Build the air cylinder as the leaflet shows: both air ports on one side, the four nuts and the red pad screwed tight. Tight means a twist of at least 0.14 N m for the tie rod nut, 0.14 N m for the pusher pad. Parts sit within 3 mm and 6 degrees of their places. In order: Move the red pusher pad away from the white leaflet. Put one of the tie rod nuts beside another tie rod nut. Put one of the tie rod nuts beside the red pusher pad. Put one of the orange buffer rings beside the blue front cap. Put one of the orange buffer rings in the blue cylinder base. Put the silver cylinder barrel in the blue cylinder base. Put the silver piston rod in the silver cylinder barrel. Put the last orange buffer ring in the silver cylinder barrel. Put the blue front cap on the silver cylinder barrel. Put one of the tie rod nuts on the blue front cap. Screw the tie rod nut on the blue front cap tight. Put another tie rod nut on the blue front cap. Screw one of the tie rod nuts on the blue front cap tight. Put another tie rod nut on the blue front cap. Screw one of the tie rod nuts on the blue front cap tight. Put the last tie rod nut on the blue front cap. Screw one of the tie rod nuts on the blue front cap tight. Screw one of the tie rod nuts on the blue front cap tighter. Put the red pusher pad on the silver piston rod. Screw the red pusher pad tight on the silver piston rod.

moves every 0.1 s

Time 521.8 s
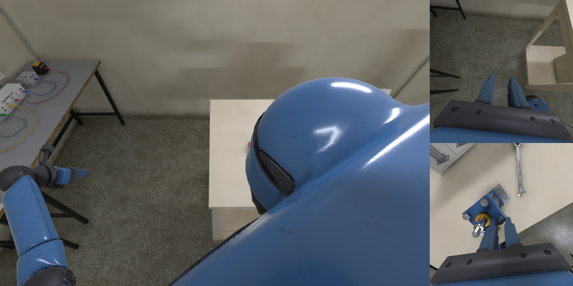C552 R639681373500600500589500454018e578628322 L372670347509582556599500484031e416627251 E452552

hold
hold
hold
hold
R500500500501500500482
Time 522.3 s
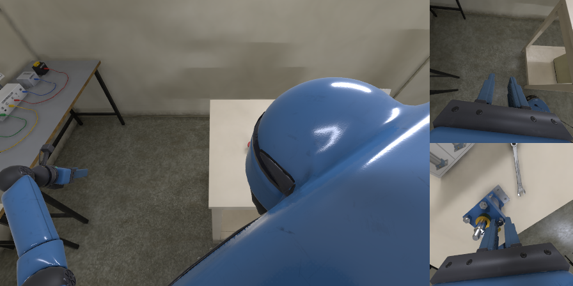C552 R639681374500600500588500452018e578628323 L372670347509582556599500484031e416628252 E452552

hold
hold
hold
hold
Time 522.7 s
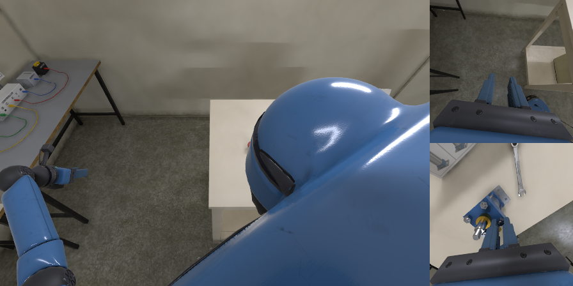C552 R639681374500600501588500452012e578628322 L372670347509582556599500484031e416627252 E452552

hold
hold
hold
R501500500499496500500
R502500499499478500500
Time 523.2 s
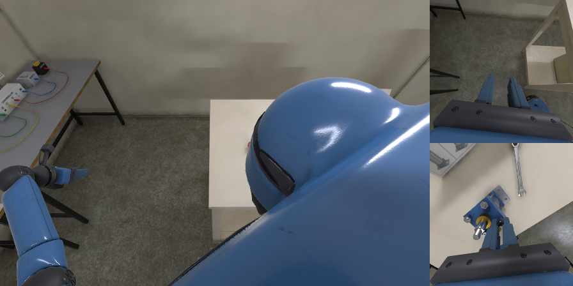C552 R639681374500600500588500453012e579628322 L372670347509582556599500484031e416627251 E452552

R503500499500459500500
R504499500500450500500
R504499500500449500500
R505499501500449500500
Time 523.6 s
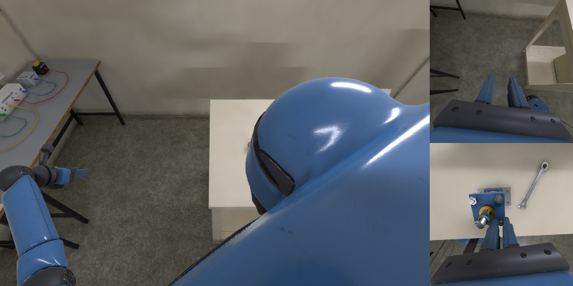C552 R641681374500600500597500523012e579627323 L372670347509582556599500484031e416627251 E452552

R505499501500449500500
R504499502501449500500
R504500503501448500500
R504499503501448500500
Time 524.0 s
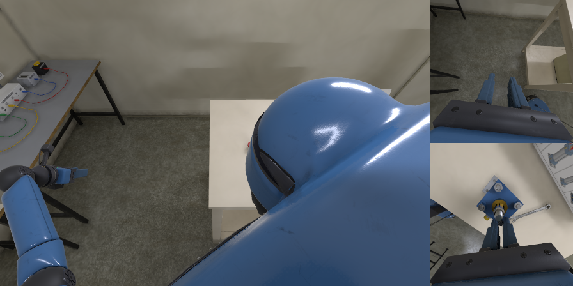C552 R642681374499600500552501586012e581625323 L372670347509582556599500484031e416627251 E452552

R503499504501449500500
R502499504500449499500
R502499505501449499500
R501499505501449500500
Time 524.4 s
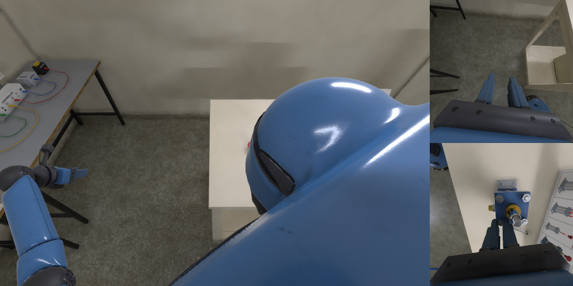C552 R642681376500600499476500597012e581624325 L372670347509582556599500484031e416627252 E452552

R501499505501449500500
R500499504501449500500
R499499504501452500500
R500499503500470499500
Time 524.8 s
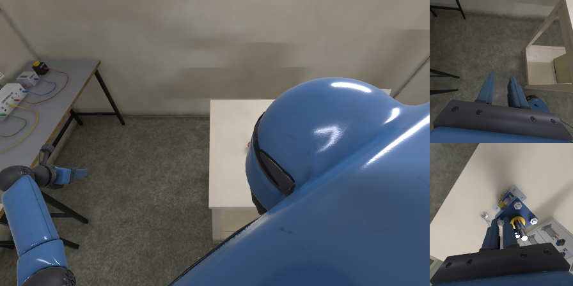C552 R641681377500600499415500553012e581624325 L372670347509582556599500484031e416627252 E452552

hold
R502500502501499500500
R502500502501500500500
hold
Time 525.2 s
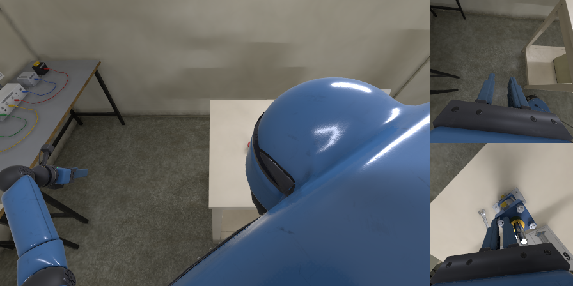C552 R641681377500600499410500545012e581624326 L372670347509582556599500484031e416627252 E452552

R502500502501504499500
R503500501501523499500
R504500500500544499500
R504500499500552500500
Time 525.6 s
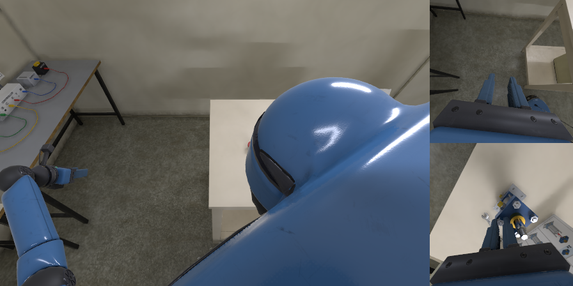C552 R641681377500600500424500565012e581624325 L372670347509582556599500484031e416627252 E452552

R504499498501554499500
R503499498500554499500
R502499498500554500500
R502499498501555499500
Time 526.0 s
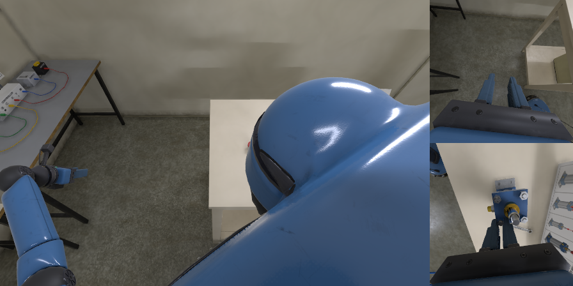C552 R642681375499600499504501600012e581624324 L372670347509582556599500484031e416627252 E452552

R501499497500555499500
R500499498500554499500
R500499498500554499500
R499499498500555499500
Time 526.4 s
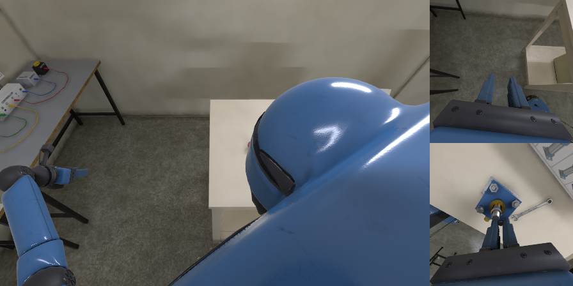C552 R641681374499600499576501565012e580626323 L372670347509582556599500484031e416627251 E452552

R499499499500555499500
R498499499500554500500
R498499500500554499500
R497499501500555499500
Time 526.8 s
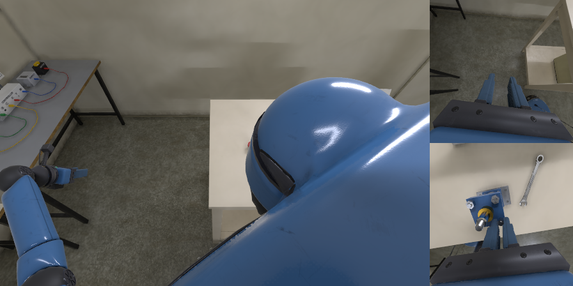C552 R640681373499600500599500489012e579627322 L372670347509582556599500484031e416627251 E452552

R498499501500551499500
R499499501501531500500
R500499501501511500500
hold
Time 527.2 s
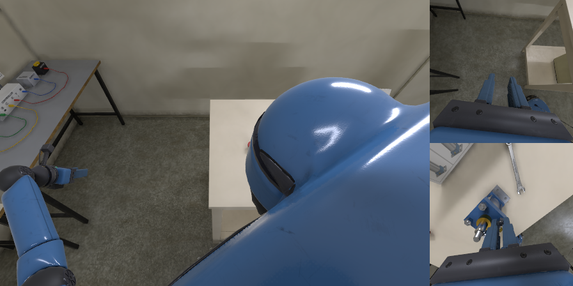C552 R639681374499600500582501443012e579628322 L372670347509582556599500484031e416627251 E452552

hold
R501499500500500499515
R501499500500500499506
hold
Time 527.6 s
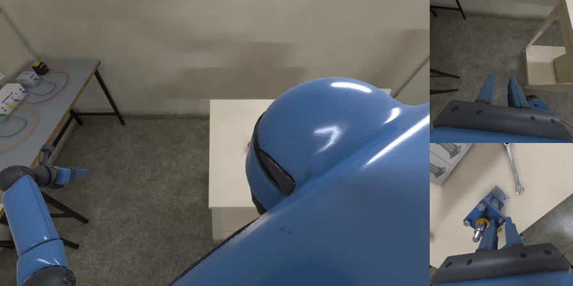C552 R640681374501600500582499443025e578628322 L372670347509582556599500484031e416627251 E452552

hold
hold
hold
R499500499500498501500
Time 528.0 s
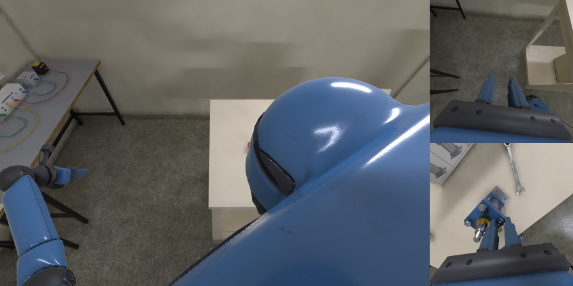C552 R639681374500600500582500443018e578628322 L372670347509582556599500484031e416627251 E452552

R497500492500487501500
R497500486500474500500
R502500487500459500500
R508499492500447500500
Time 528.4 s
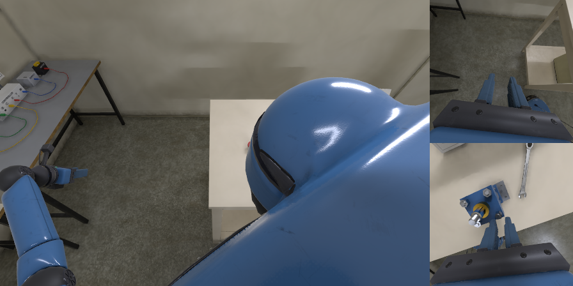C552 R640681369500600500599500489018e577630320 L372670347509582556599500484031e416628252 E452552

R512500498500443500500
R513501502500442500500
R512500506500442500500
R510499508500442500500
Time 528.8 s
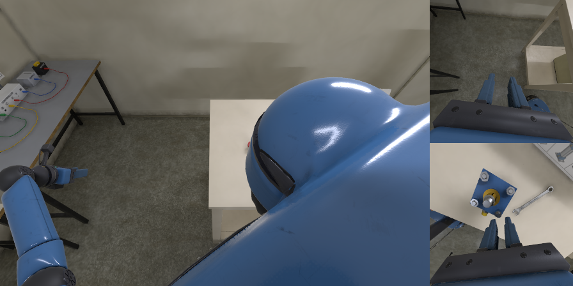C552 R645681371500600500571500570018e581626321 L372670347509582556599500484031e415627251 E452552

R508499510500442500500
R505499512500442500500
R502499513500442500500
R499499513500442500500
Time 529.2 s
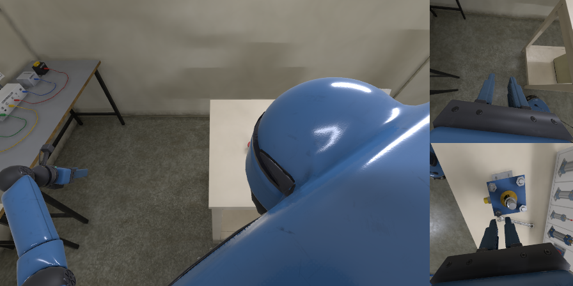C552 R647681376500600500489500599018e585619326 L372670347509582556599500484031e416628252 E452552

R496500512500442500500
R492500509500444500500
R489500501501455500500
R488500494501468500500
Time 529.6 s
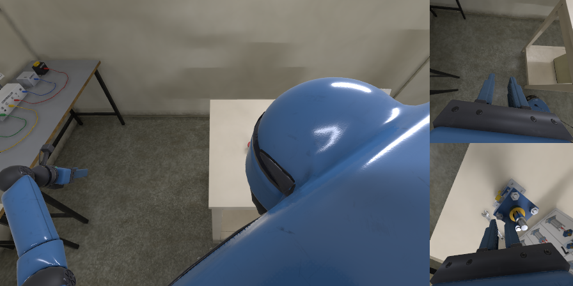C552 R643681378500600500424500565018e583620327 L372670347509582556599500484031e416627251 E452552

R492499494500482500500
hold
hold
hold
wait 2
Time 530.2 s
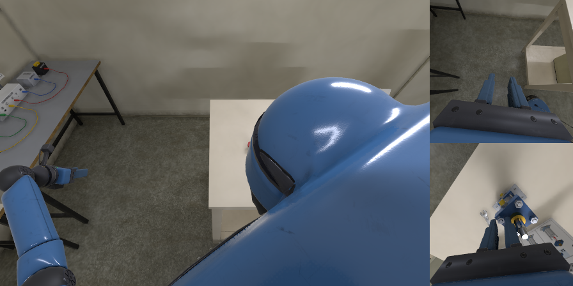C552 R642681378500600500418500557018e581623325 L372670347509582556599500484031e416627251 E452552

R500500500500500500482
hold
hold
hold
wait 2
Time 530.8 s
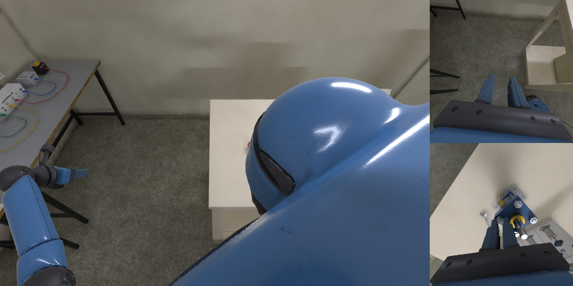C552 R642681378500600500418500557012e581623325 L372670347509582556599500484031e416627251 E452552

hold
hold
R501500499500513500500
R502500498500535500500
R502500497500549500500
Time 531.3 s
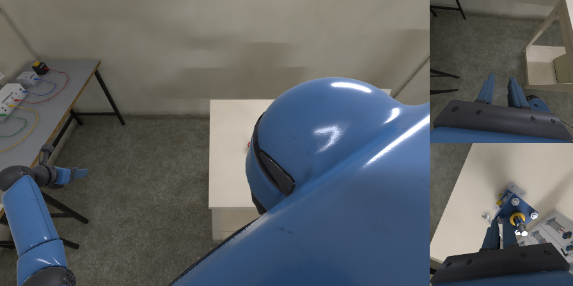C552 R642681377500600500435500576012e581623325 L372670347509582556599500484031e416627251 E452552

R502500496500553500500
R501500496500554500500
R500500496500554500500
R499500497500554500500
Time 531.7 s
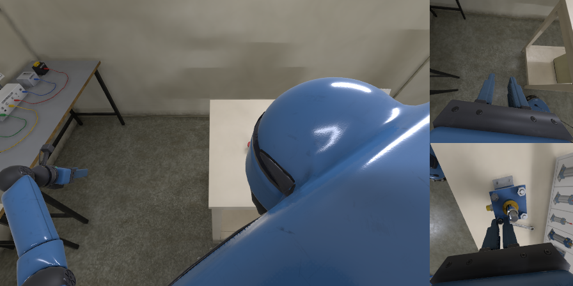C552 R643681376500600500501500600012e581624324 L372670347509582556599500484031e416628252 E452552

R498500497500554500500
R498500498500555500500
R497500499500555500500
R498500500500542500500
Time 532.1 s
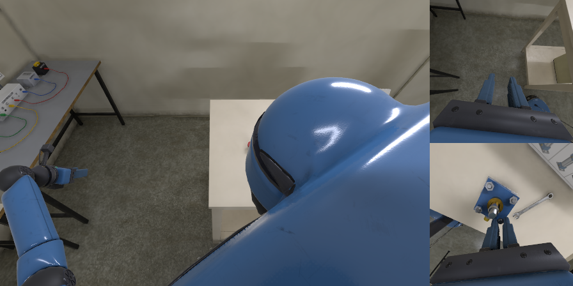C552 R642681374500600500575501566012e580626323 L372670347509582556599500484031e416628252 E452552

R499500502500519500500
hold
R501500503
hold
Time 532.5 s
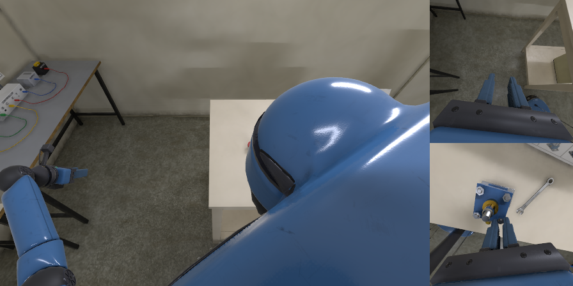C552 R641681373499600499590501543012e580626323 L372670347509582556599500484031e416628252 E452552

R501500503501500499515
R501500503501500499507
hold
R501500503500499500500
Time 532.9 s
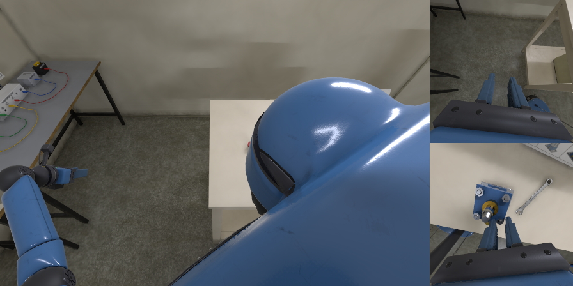C552 R641681374500600500591500542027e580626323 L372670347509582556599500484031e416628252 E452552

hold
hold
hold
hold
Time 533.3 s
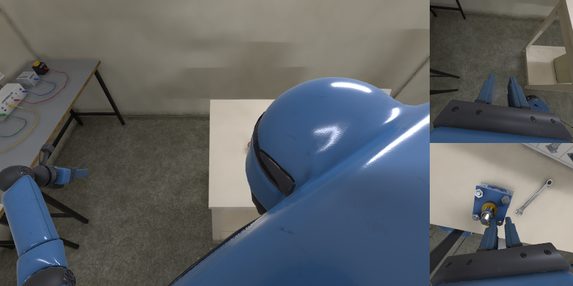C552 R641681374500600500590500543019e580626323 L372670347509582556599500484031e416627251 E452552

R503499496500493500500
R508500492500481500500
R510500493500471500500
R510500499500465500500
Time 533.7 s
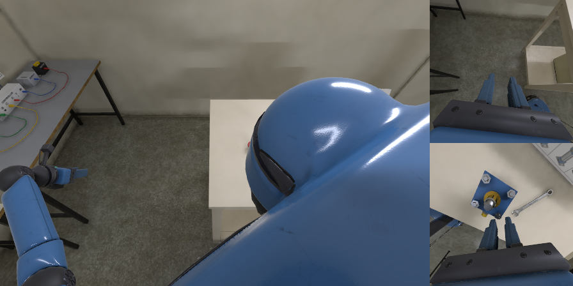C552 R645681371500600500571500570019e581625322 L372670347509582556599500484031e416627251 E452552

R507500504500463500500
R503499507500462500500
R496499508500464500500
R488499508500468500500
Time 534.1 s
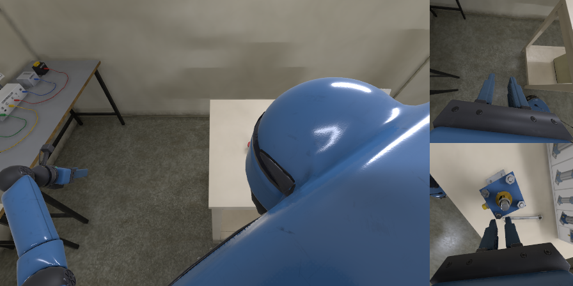C552 R645681374500600500529500596019e583623324 L372670347509582556599500484031e415627251 E452552

R487500505500477500500
R493500502500489500500
hold
hold
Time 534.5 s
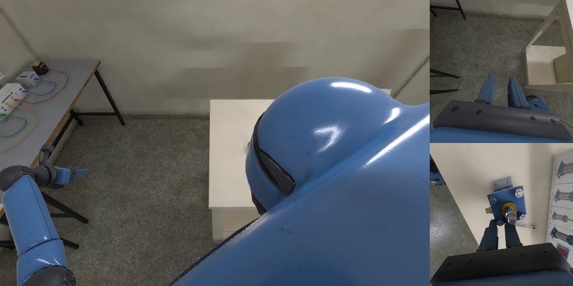C552 R642681376500600500508500600019e581625324 L372670347509582556599500484031e416627251 E452552

hold
R501500500500501500481
hold
hold
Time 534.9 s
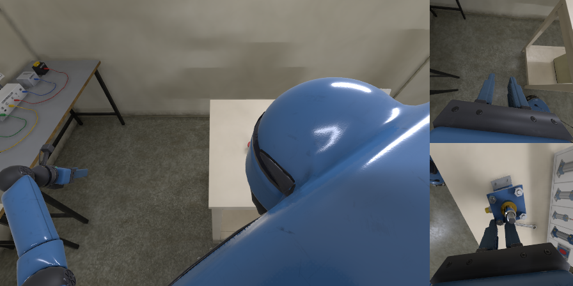C552 R642681376500600499508500600019e581624324 L372670347509582556599500484031e416627251 E452552

hold
hold
hold
hold
hold
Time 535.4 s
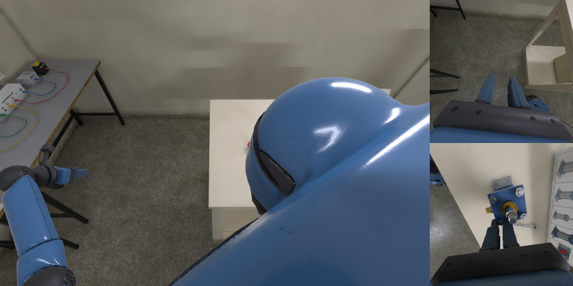C552 R642681375500600499508501600012e581624324 L372670347509582556599500484031e416628252 E452552

R500500500501522500500
R499500498501545500500
R499500498501552500500
R498499499500553500500
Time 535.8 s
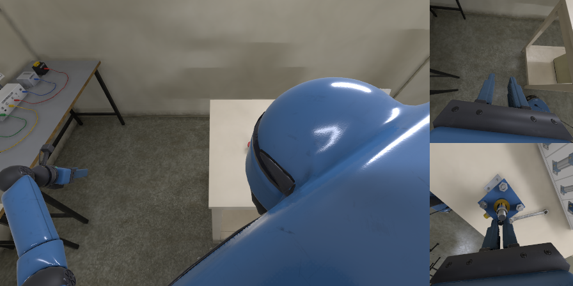C552 R642681374500600500558500581012e580625323 L372670347509582556599500484031e416627252 E452552

R498499499500553500500
R498499500500551500500
R499499501500539500500
R499499502501527499500
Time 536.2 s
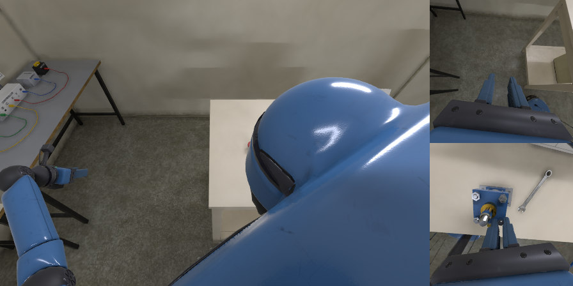C552 R641681374499600499597501523012e580626323 L372670347509582556599500484031e416628252 E452552

R500499502501522499500
R500499502500520500500
R501499501500513500500
R501499501
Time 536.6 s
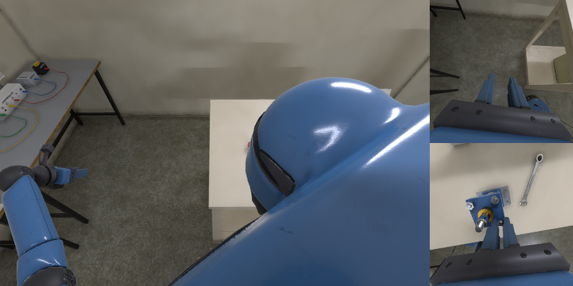C552 R640681374499600499600501497013e579627323 L372670347509582556599500484031e416628252 E452552

hold
hold
R501499501501501500515
R501499501501500500504
hold
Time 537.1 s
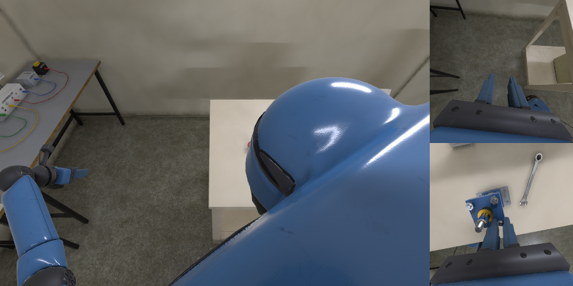C552 R640681374499600500600501496013e579627323 L372670347509582556599500484031e416628252 E452552

hold
hold
R501500500
hold
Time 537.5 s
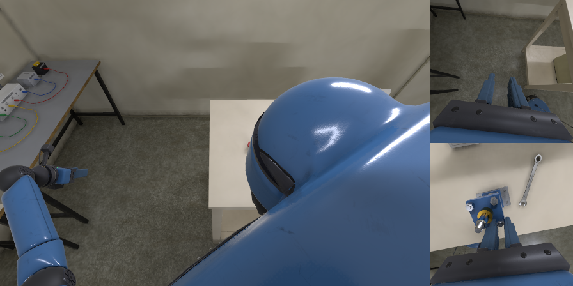C552 R640681374500600500600500496017e579627323 L372670347509582556599500484031e416627251 E452552

hold
R500498499
R501496499
R501493498
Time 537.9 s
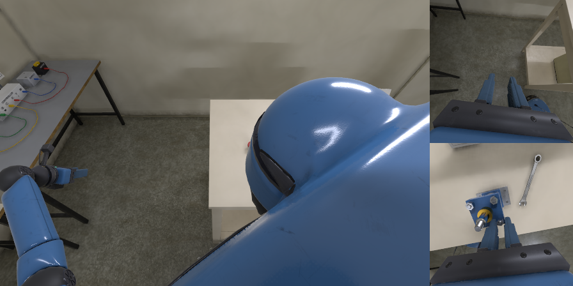C552 R640680374499600500600501496018e579627323 L372670347509582556599500484031e416627251 E452552

R502489498
R504487496
R506487494
R506490494
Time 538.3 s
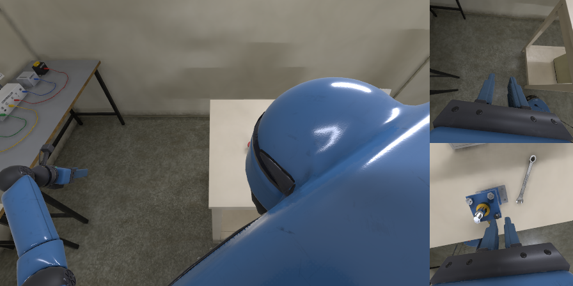C552 R642676372500600500600500496017e580626322 L372670347509582556599500484031e416627251 E452552

R505493495
R503497497
R501499499
hold
